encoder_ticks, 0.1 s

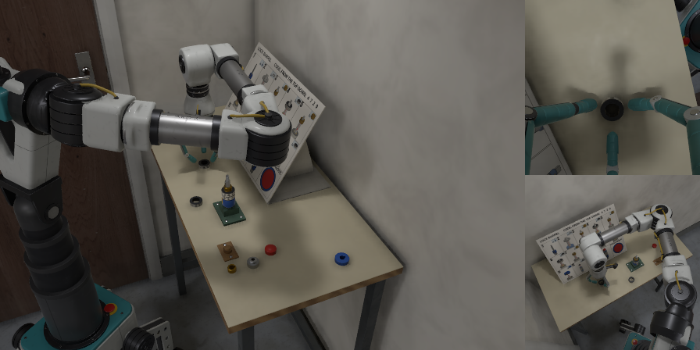R joints 80 67 -76 122 -94 94 140, 398 -238 36, 0 0 -100, -8 100 0, 46, tips 0 -29 200, 25 15 199, -25 15 199. Torso joints 305. Base. Camera -524 -985 875, 68 40 -61, 51 -86 0
2956,2806,1189,3440,974,3122,3643,46,0,-29,200,25,15,199,-25,15,199,305,0,0,2048

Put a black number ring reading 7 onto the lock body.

2950,2807,1186,3438,968,3116,3639,45,0,-29,200,25,14,199,-25,14,199,305,0,0,2048
